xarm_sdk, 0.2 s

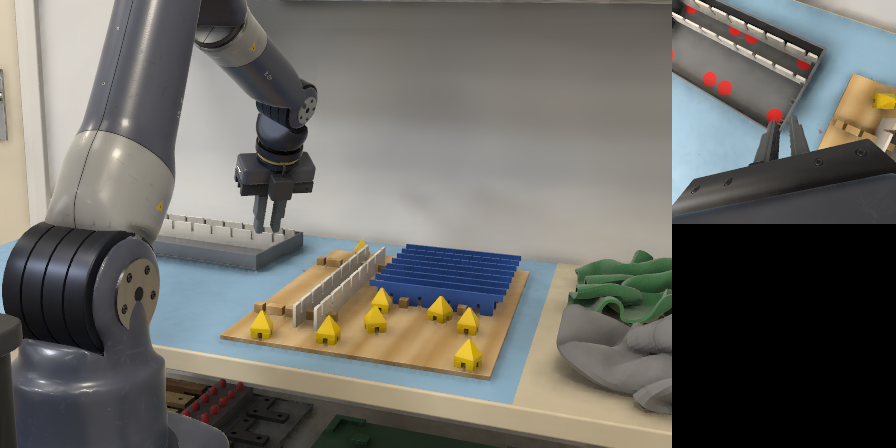R 592 51 875, 32 28 -90, 65 -76 0, 16. Base. Camera -534 -448 1171, 92 31 -23, 33 -94 2
arm.set_servo_cartesian([591.9, 51.3, 874.6, -179.8, -25.2, 40.2])
arm.set_gripper_position(125)
base.move(0.0, 0.0, 0.0)

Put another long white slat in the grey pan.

arm.set_servo_cartesian([577.9, 27.4, 874.1, -179.7, -25.2, 33.2])
base.move(-0.1, 0.1, 0.0)
